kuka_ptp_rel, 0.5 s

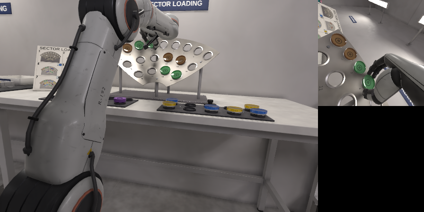R joints 7 20 66 82 44 -137, 874 69 1153, 90 13 -41, 23 68 70, 49, tips 21 31 177, 34 101 178, 9 101 178, -14 60 80, -31 60 72. Torso joints 203. Base. Camera -144 -202 1007, 96 20 -21, 21 -98 5

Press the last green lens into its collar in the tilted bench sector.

PTP_REL {A1 0.12, A2 -1.17, A3 0.99, A4 -0.68, A5 0.12, A6 0.52}
GRIP(60.5)
SET_thumb({thumb_x -0.4, thumb_y -8.7, thumb_z 0.1})
SET_index({index_x 0.2, index_y 6.2, index_z 0.2})
SET_middle({middle_x 0.0, middle_y 6.6, middle_z 0.2})
SET_ring({ring_x 0.1, ring_y -0.5, ring_z 3.1})
SET_little({little_x 0.2, little_y -1.0, little_z 2.5})
